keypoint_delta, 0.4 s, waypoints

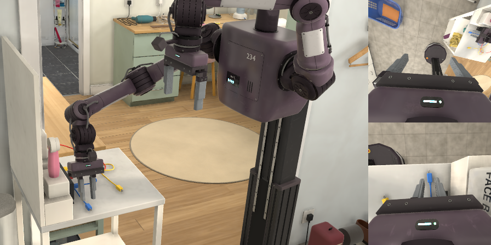R -252 927 1449, 13 94 -32, -85 -7 -53, 26. L 30 440 1163, 0 100 0, -61 0 79, 110. Base. Camera 968, 3 40 92, 100 -7 0

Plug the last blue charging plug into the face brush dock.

R503524493502501501495499496 L500500499 B500500500
